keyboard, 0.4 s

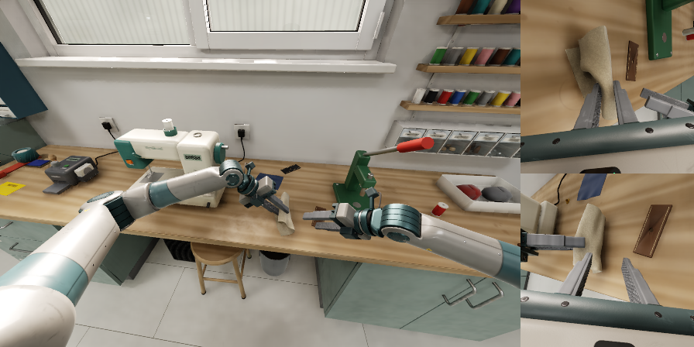R 183 513 400, -54 66 53, 74 67 -8, 55. L 83 528 459, 67 74 7, 74 -66 -8, 22. Base. Camera 588, 0 61 80, 100 0 0

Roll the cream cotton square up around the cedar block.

L> a9 f6 w2 l1 x3
